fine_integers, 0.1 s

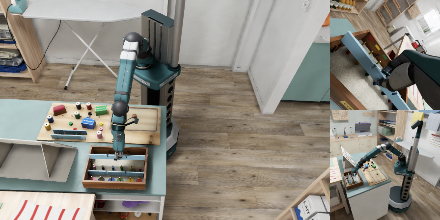R 647 410 86, 18 -5 -98, 69 71 9, 0, tips 16 40 124, 21 55 125, 4 54 125. Base. Camera 1033 968 1133, -54 -42 -73, -65 75 6
64673,40983,8617,11188,27287,293,0,1567,3980,12415,2125,5472,12506,415,5394,12504,0,0,0

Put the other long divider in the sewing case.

64665,40987,8528,11187,27282,286,40,1670,5596,11806,2022,4294,12015,482,4849,12283,0,0,-4
